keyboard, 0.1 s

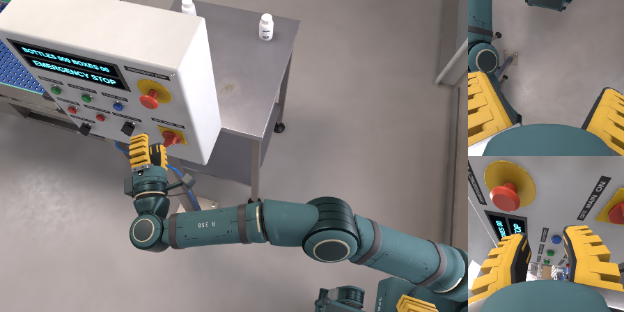R -219 653 351, -14 -5 99, 31 95 9, 38. L 158 425 -49, 0 100 0, -31 0 -95, 87. Camera 1917, -4 90 44, 100 5 0

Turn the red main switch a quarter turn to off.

R> f20 e1 l4 x1
